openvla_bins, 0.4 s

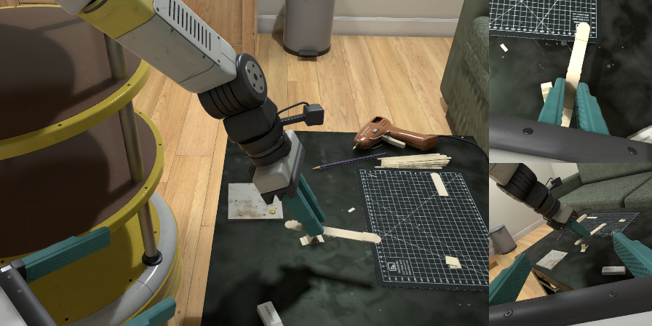R -125 120 524, 69 -31 65, 69 53 -49, 110. L 111 94 765, 49 75 44, -23 60 -77, 17. Camera 618, 0 -79 -61

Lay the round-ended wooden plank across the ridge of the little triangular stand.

128 128 128 128 128 128 255 115 132 130 128 85 93 27
